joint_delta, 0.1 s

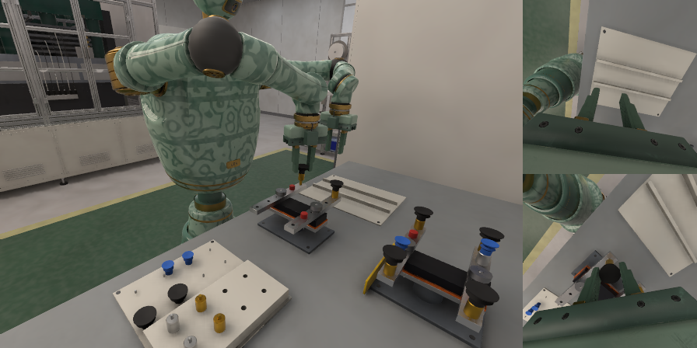R joints 105 0 -106 96 -107 86 -82, 379 65 140, 0 0 -100, 50 87 0, 33. L joints 106 65 -107 129 118 -98 4, 367 271 150, 0 0 -100, 100 1 0, 37. Torso joints 365. Base. Camera 754 -508 393, -63 67 -38, 72 69 2

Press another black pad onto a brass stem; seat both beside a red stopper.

R493499494500494493505490 B500500500
